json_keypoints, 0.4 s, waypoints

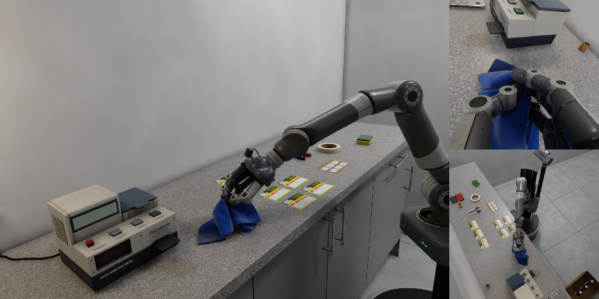R 824 98 86, 80 19 -57, 34 -93 17, 0, tips 0 -11 174, 30 -11 172, 0 13 181, -30 -4 175. Camera 848 1053 545, -2 -95 -30, -100 4 -6
{"arm": {"points": [728.1, 75.2, 153.9, 821.0, 107.1, 84.3, 827.9, 88.2, 87.8], "thumb": [0.0, -10.8, 174.3], "index": [30.3, -10.7, 171.7], "middle": [0.0, 12.8, 181.3], "ring": [-30.3, -3.8, 175.2]}}

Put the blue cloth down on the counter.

{"arm": {"points": [726.6, 74.2, 132.8, 819.3, 104.3, 62.1, 825.7, 85.7, 65.4], "thumb": [0.0, -13.8, 173.2], "index": [30.3, 13.1, 177.8], "middle": [0.0, 11.9, 177.2], "ring": [-30.3, 12.4, 177.2]}}
